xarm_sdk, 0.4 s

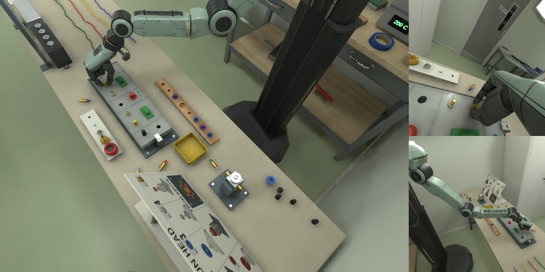R 801 -181 70, 6 3 -100, 99 -16 5, 1, tips 19 43 149, 21 72 150, 8 54 76, -13 51 67. Camera 744 554 799, -24 -41 -88, -90 44 4
arm.set_servo_cartesian([801.3, -181.3, 70.5, 177.1, -2.3, 80.6])
arm.set_gripper_position(4)
arm.move_thumb(19.3, 43.2, 148.6)
arm.move_index(21.4, 72.2, 149.9)
arm.move_middle(8.1, 53.7, 76.1)
arm.move_ring(-13.4, 51.3, 67.0)

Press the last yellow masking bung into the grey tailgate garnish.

arm.set_servo_cartesian([791.1, -170.2, 98.4, 177.1, -2.3, 80.6])
arm.set_gripper_position(90)
arm.move_thumb(19.2, 34.0, 148.6)
arm.move_index(20.1, 80.5, 149.2)
arm.move_middle(8.1, 53.2, 80.1)
arm.move_ring(-13.4, 49.8, 72.0)
